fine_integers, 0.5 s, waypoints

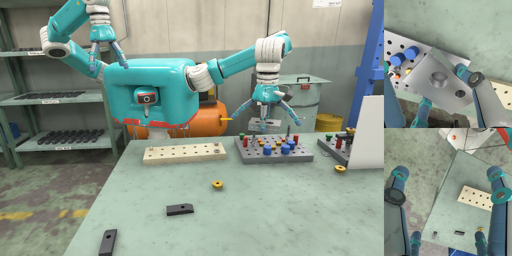R 352 40 322, 0 0 -100, 0 100 0, 126, tips 0 -73 123, 72 0 123, 0 72 123, -72 0 123. L 308 563 142, -2 1 -100, 100 -6 -2, 51, tips 0 23 130, 95 0 109, 0 -41 130, -97 0 107. Base. Camera 1003 600 395, -87 -35 -36, -36 93 -4
35239,3971,32175,-1,-31397,4,12610,0,-7255,12322,7238,0,12328,0,7237,12328,-7237,0,12328,30796,56299,14206,-22692,-21436,187,5108,0,2333,12993,9512,0,10858,0,-4115,13048,-9699,0,10720,0,0,0

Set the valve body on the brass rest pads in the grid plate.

35232,3953,32174,-1,-31408,0,12610,0,-7253,12323,7235,0,12329,0,7235,12329,-7235,0,12329,24236,59036,13985,-17959,-25543,289,3661,0,1288,12708,9790,0,10590,0,-2484,12891,-9791,0,10631,-3,2,-1
